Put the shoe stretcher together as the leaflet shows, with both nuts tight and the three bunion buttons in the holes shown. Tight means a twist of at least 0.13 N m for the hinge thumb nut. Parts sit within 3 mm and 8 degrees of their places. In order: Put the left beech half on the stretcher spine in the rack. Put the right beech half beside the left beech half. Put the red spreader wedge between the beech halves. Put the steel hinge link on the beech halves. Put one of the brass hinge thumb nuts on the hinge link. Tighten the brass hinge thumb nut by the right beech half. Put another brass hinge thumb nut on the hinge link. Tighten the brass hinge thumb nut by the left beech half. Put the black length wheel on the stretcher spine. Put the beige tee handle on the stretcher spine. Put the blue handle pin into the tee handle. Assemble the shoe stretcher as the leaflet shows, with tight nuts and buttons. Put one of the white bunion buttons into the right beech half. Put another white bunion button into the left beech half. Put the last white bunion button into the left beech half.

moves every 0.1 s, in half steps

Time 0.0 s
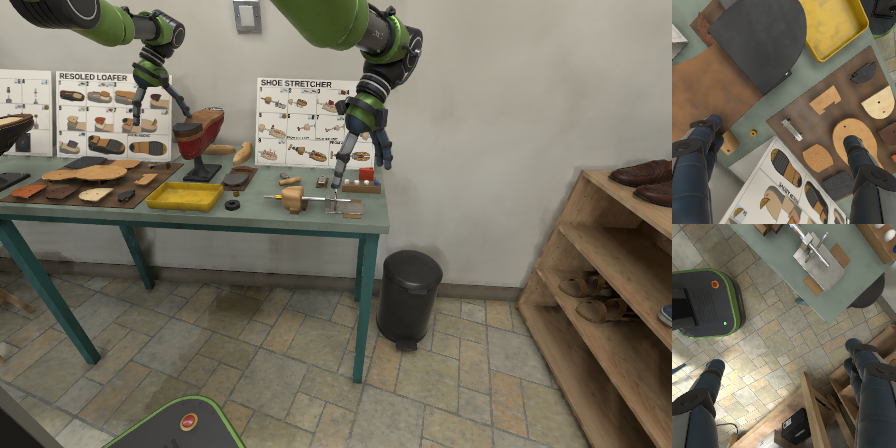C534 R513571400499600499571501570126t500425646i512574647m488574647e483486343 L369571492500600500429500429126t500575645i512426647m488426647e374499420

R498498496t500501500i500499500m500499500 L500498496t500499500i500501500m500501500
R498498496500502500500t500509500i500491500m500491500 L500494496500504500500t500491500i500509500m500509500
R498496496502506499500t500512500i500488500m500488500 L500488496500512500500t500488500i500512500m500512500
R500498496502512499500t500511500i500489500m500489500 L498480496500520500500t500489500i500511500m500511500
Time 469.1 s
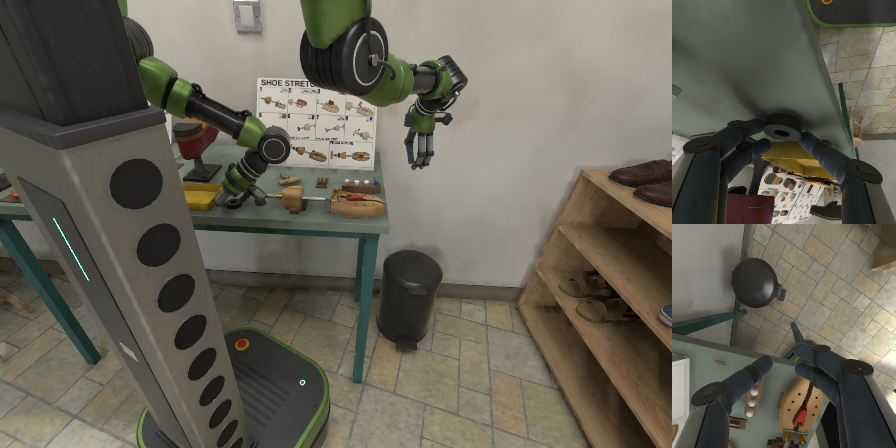C534 R556589459501600501529500404023t500479646i512519646m488519646e502516380 L429612439456577546438511422032t500525645i512471647m488479645e394518421

L501480497
L502478499
L504476498
L504478498
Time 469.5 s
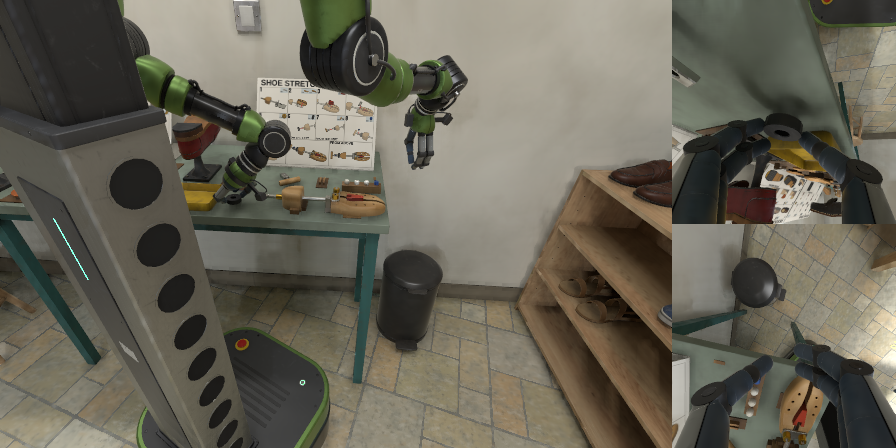C534 R556589459501600501529500404023t500479646i512519646m488519646e502516380 L430608439456577546438511422032t500525645i512471647m488479645e392518421

L504484498
hold
hold
hold
L500500500499498494500
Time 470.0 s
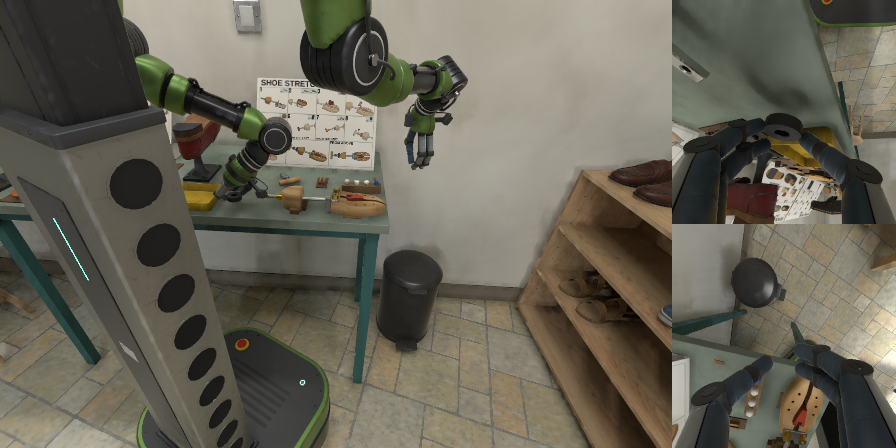C534 R556589459501600501529500404023t500479646i512519646m488519646e502516380 L430607439456577546438511422032t500525645i512471647m488479645e392518421

L503498501497496488500t500494499m500501500
L503498503495494480500
L506498504493494475500
L507498506492492468500
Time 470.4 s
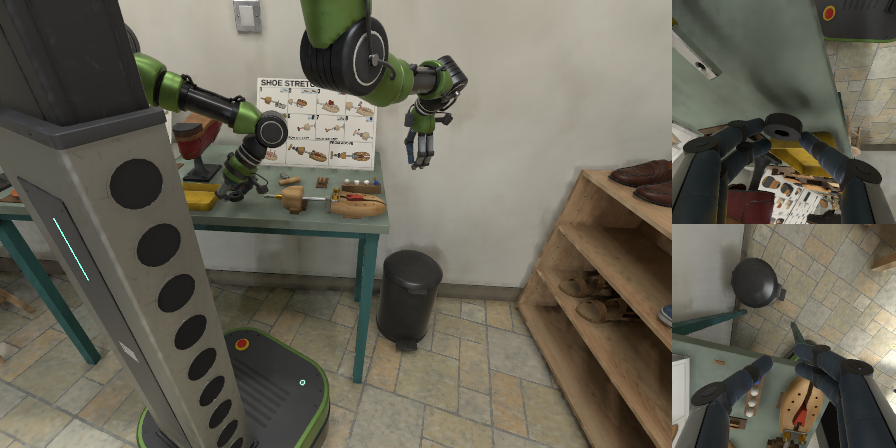C534 R556589459501600501529500404023t500479646i512519646m488519646e502516380 L432607440462582543442515420032t500524645i512471647m488480645e387518420

L511498504491492467500
L511498506492492464500
L511498504492492464500i500510498
L509500505492490464500i500509498
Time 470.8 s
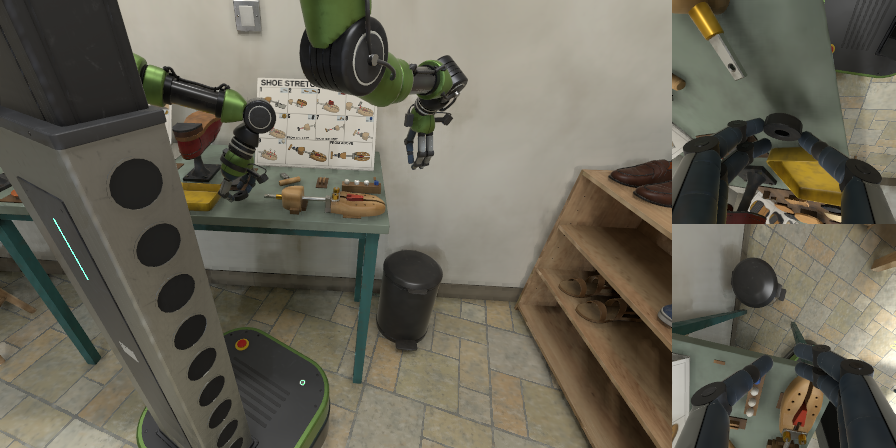C534 R556589459501600501529500404023t500479646i512519646m488519646e502516380 L434607441479591536450522416032t500524645i512471647m488480645e378517417

L509500505491490462500
L509500505491490462500
L509498505491492462500t500494498i500510498
L508500503490492465500i500509498
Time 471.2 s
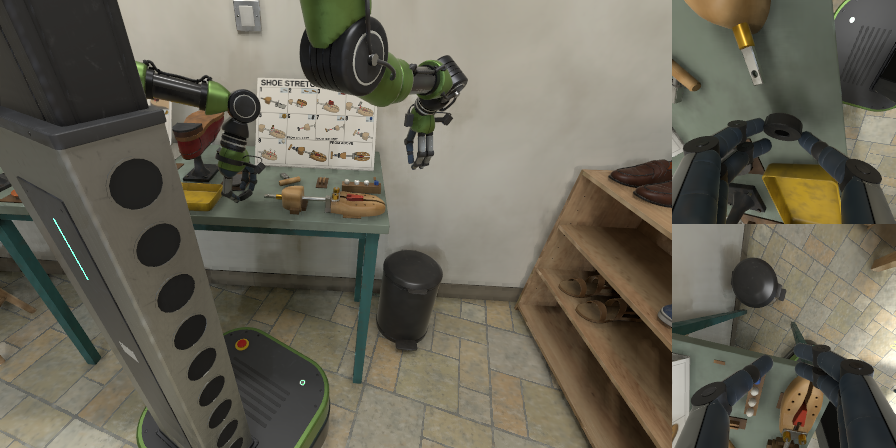C534 R556589459501600501529500404023t500479646i512519646m488519646e502516380 L436607442498595530462527412032t500524645i512471647m488480645e370515412

L508500503490490465500
L509500505492490464500t500495499
L509500505491490462500
L508502503491490462500
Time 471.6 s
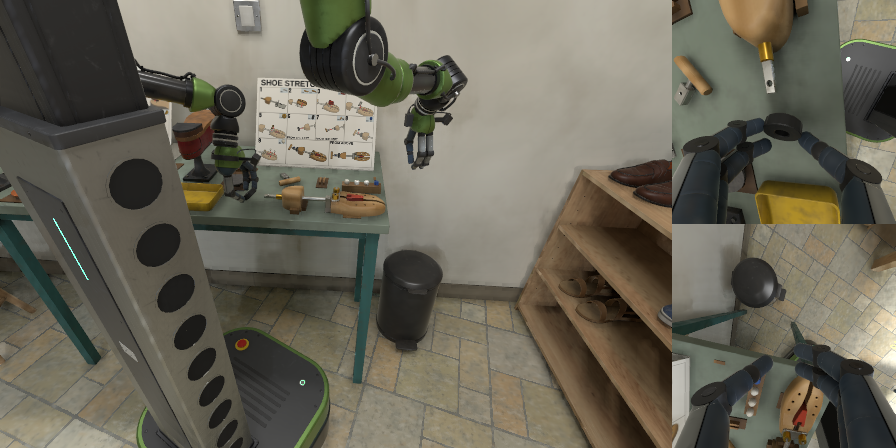C534 R556589459501600501529500404023t500479646i512519646m488519646e502516380 L439607442518595525473529408032t500524645i512471647m488480645e365513405

L508502503491490462500
L508504503492490464500
L508504503492490464500
L507506501492490464500
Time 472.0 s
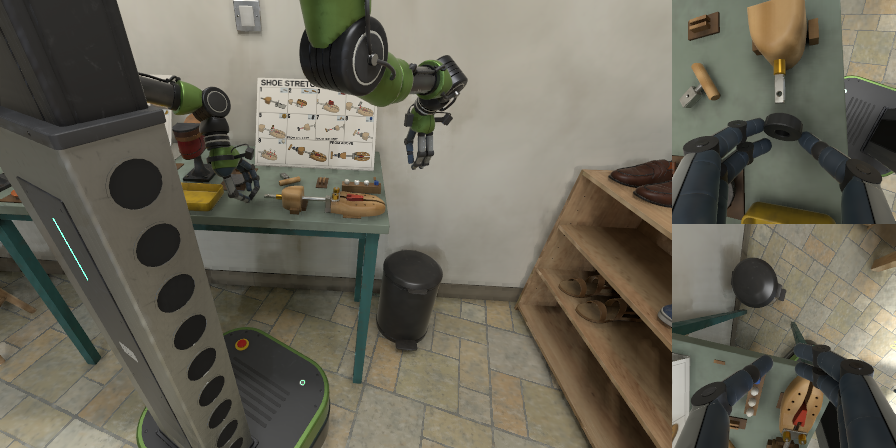C534 R556589459501600501529500404023t500479646i512519646m488519646e502516380 L441607443538590521486528405032t500524645i512471647m488480645e366512397

L505506502491492462500
L505508502489492463500
L505510502490490465500
L505510502490490465500
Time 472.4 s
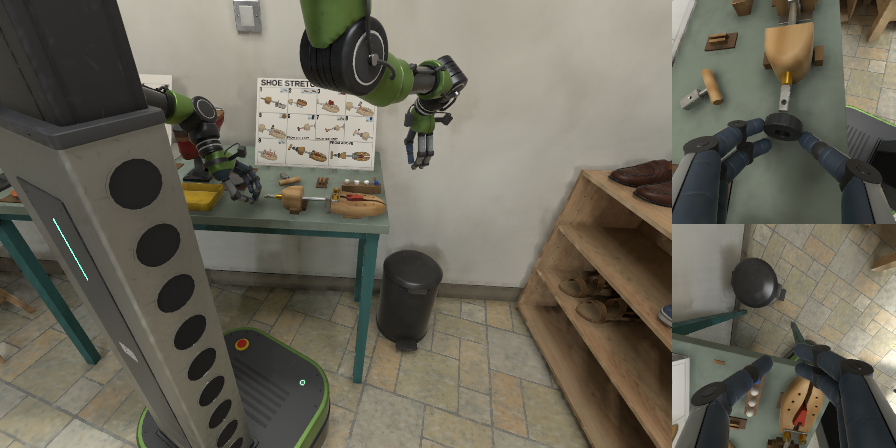C534 R556589459501600501529500404023t500479646i512519646m488519646e502516380 L442609444556581518497524403032t500524645i512471647m488480645e372512391

L503510503492490464500
L501510502493490466500
L500510500493492470500
L499508498493494475500
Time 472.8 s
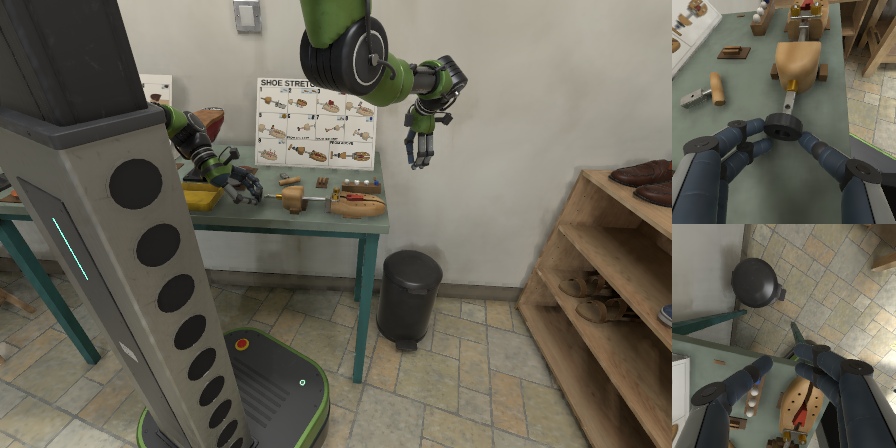C534 R556589459501600501529500404023t500479646i512519646m488519646e502516380 L443611444571568518507518402032t500524645i512471647m488480645e381513390

L500506500495494480500
L500504500497496488500
hold
hold
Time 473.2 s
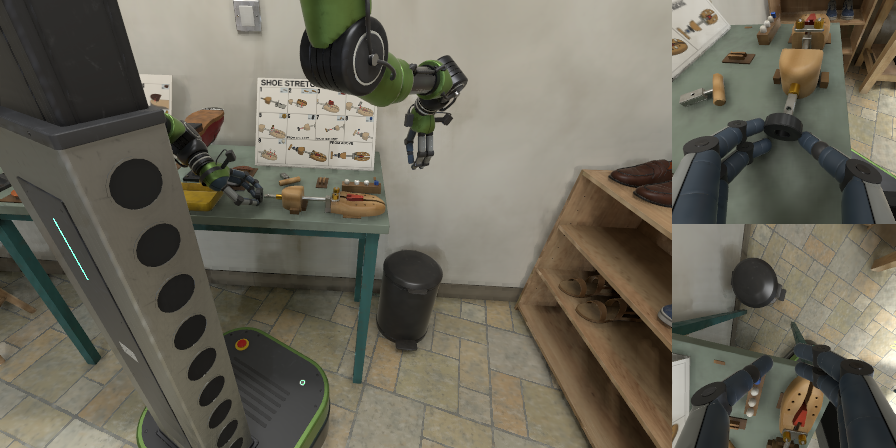C534 R556589459501600501529500404023t500479646i512519646m488519646e502516380 L444611444576562519512515402032t500524645i512471647m488480645e385514392

L499498498
hold
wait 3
L501500497500502500500
L503500497
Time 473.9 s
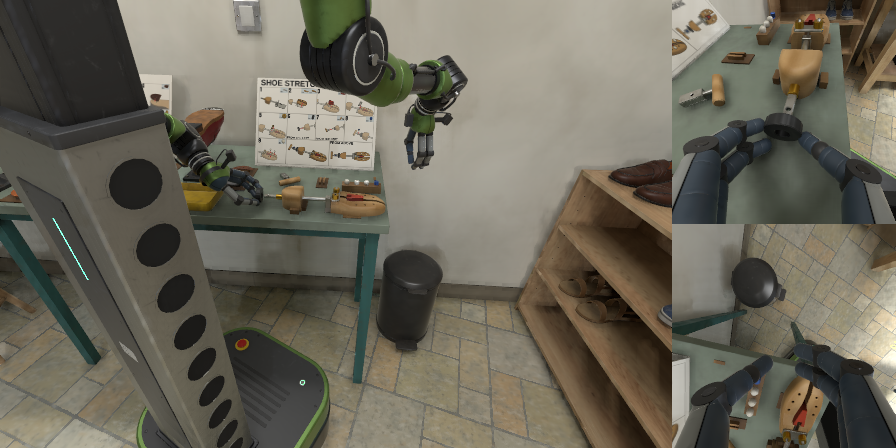C534 R556589459501600501529500404023t500479646i512519646m488519646e502516380 L444611444576562518511515402032t500524645i512471647m488480645e385514392

L505500497500504500500
L507500497
L508500498
L510500498
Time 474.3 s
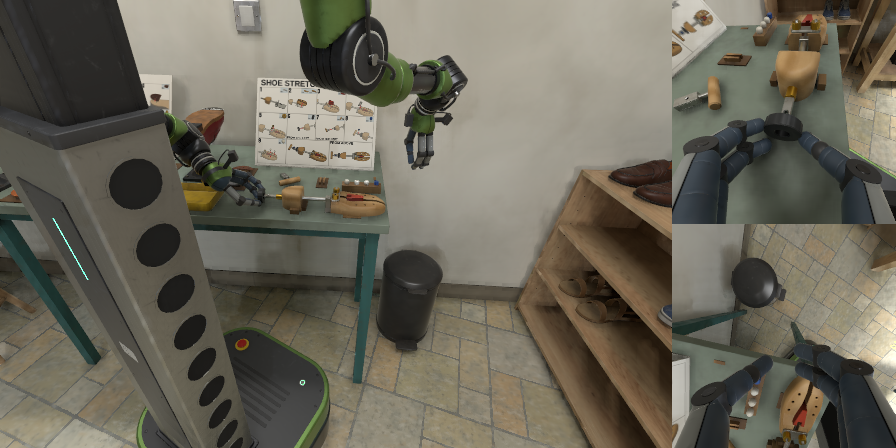C534 R556589459501600501529500404023t500479646i512519646m488519646e502516380 L445611444576562517510515402032t500524645i512471647m488480645e383514393

L510498498
L508498498
L508498498
L508500498
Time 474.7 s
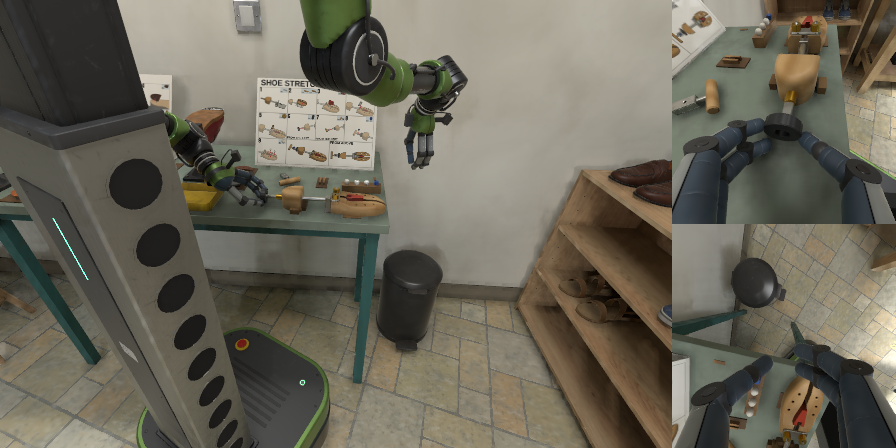C534 R556589459501600501529500404023t500479646i512519646m488519646e502516380 L447611444576562517510515402032t500524645i512471647m488480645e382514393

L510500498
L510500498
L510498498
L510498498
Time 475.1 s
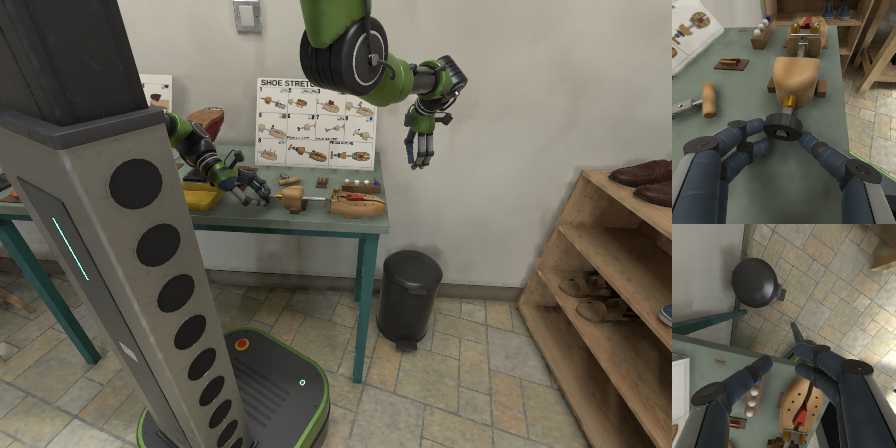C534 R556589459501600501529500404023t500479646i512519646m488519646e502516380 L449611444576563517510515402032t500524645i512471647m488480645e381514394

L510498498
L510500498
L509500500
L509500500
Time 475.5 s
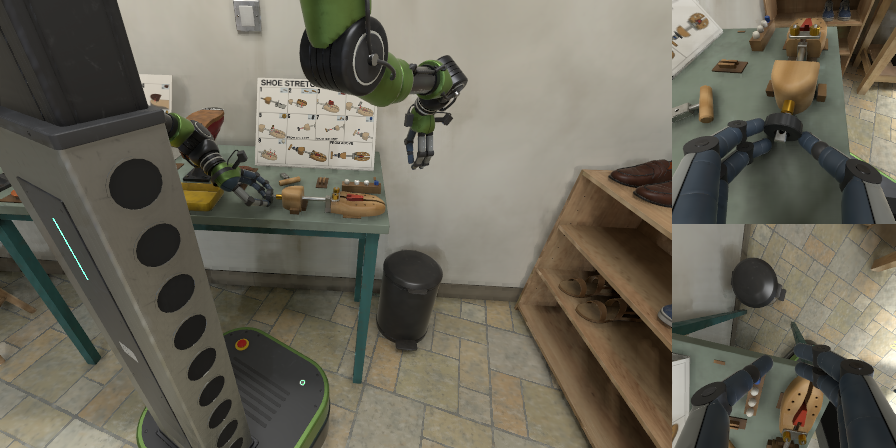C534 R556589459501600501529500404023t500479646i512519646m488519646e502516380 L451611444576562517510515402032t500524645i512471647m488480645e379514396

L508498498
L507498497
hold
hold
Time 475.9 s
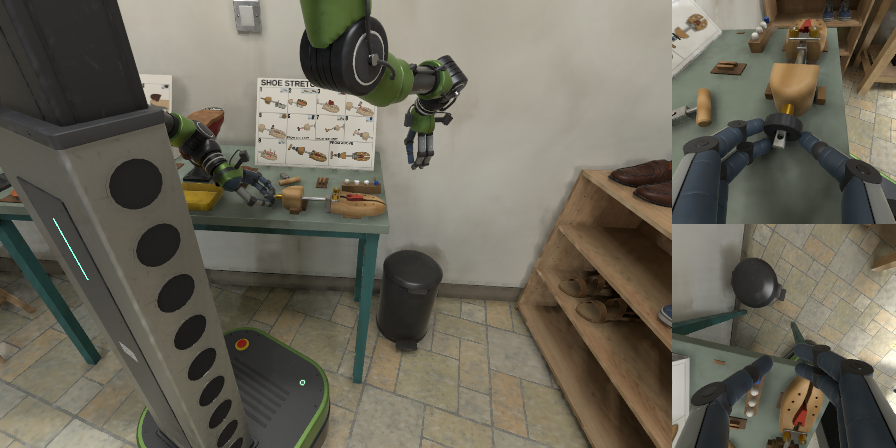C534 R556589459501600501529500404023t500479646i512519646m488519646e502516380 L452611443576562517509515402032t500524645i512471647m488480645e379514396

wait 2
L502500499
L504500498
L505500497
L505498497
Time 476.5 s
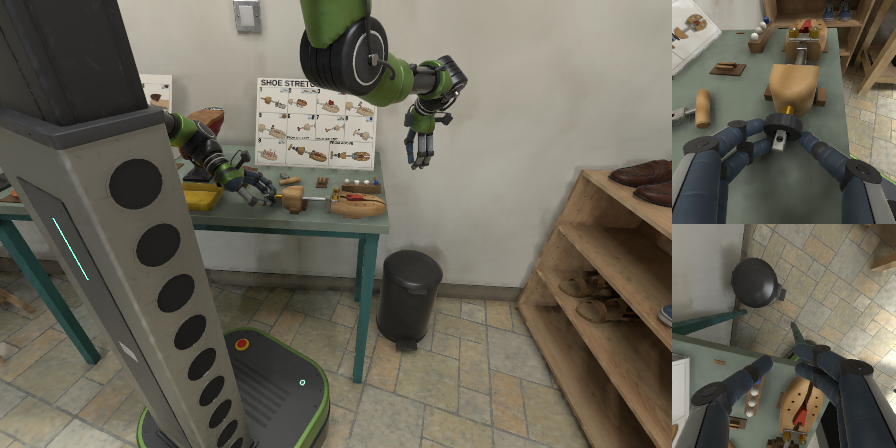C534 R556589459501600501529500404023t500479646i512519646m488519646e502516380 L453611443576562517510515402032t500524645i512471647m488480645e378514397

L504498500
L504498500
L504500500
L505500497
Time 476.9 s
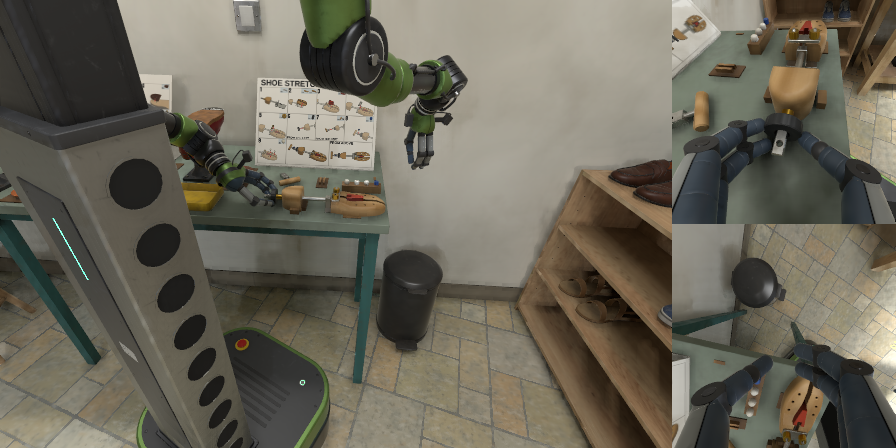C534 R556589459501600501529500404023t500479646i512519646m488519646e502516380 L454611443576562517509515402030t500523645i512473646m488480645e378515398

hold
L504500498t500495499i500506499
L504500498
L504500498i500506499m500501500
